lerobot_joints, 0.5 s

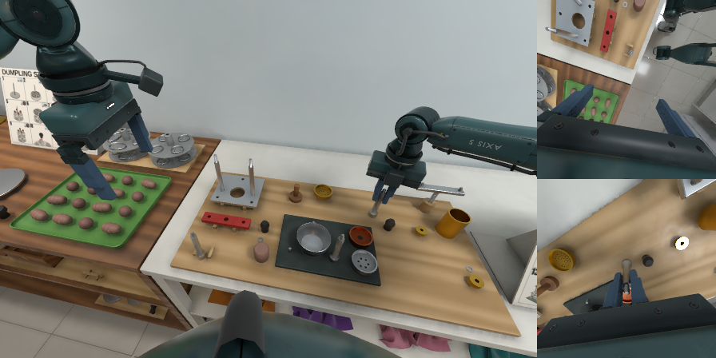R joints 89 60 -100 94 -91 79 -114, 478 -335 109, 0 0 -100, -52 -86 0, 14. L joints 110 49 -90 108 107 -100 -39, 418 201 302, 1 0 -100, -99 17 -1, 110. Torso joints 405. Base. Camera 112 -8 538, 73 -7 -68, -9 -100 0
{"right_j1.pos": 89.4, "right_j2.pos": 59.5, "right_j3.pos": -100.5, "right_j4.pos": 94.0, "right_j5.pos": -90.9, "right_j6.pos": 79.1, "right_j7.pos": -114.4, "right_grip.pos": 12, "left_j1.pos": 109.6, "left_j2.pos": 48.8, "left_j3.pos": -90.0, "left_j4.pos": 108.3, "left_j5.pos": 106.7, "left_j6.pos": -99.6, "left_j7.pos": -38.9, "left_grip.pos": 100, "t1.pos": 404.8, "forward.pos": 0.0, "left.pos": 0.0, "turn_left.pos": 0.0}

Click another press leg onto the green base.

{"right_j1.pos": 90.2, "right_j2.pos": 56.6, "right_j3.pos": -100.9, "right_j4.pos": 96.2, "right_j5.pos": -90.9, "right_j6.pos": 79.5, "right_j7.pos": -111.8, "right_grip.pos": 7, "left_j1.pos": 109.3, "left_j2.pos": 49.0, "left_j3.pos": -90.2, "left_j4.pos": 108.6, "left_j5.pos": 106.3, "left_j6.pos": -99.2, "left_j7.pos": -38.9, "left_grip.pos": 100, "t1.pos": 408.0, "forward.pos": -0.2, "left.pos": 0.2, "turn_left.pos": 0.0}
